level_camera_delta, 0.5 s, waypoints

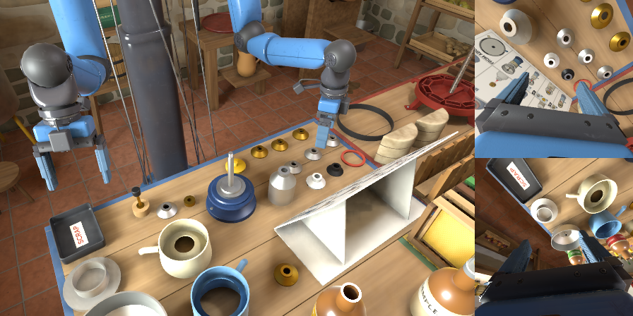R -314 497 457, 7 94 -34, 98 -1 18, 94. L 248 595 723, 2 100 -8, 39 6 92, 94. Base. Camera 776, 0 69 72, 100 -1 0

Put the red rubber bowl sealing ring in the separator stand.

R500500500 L536552560485404508500 B500500500
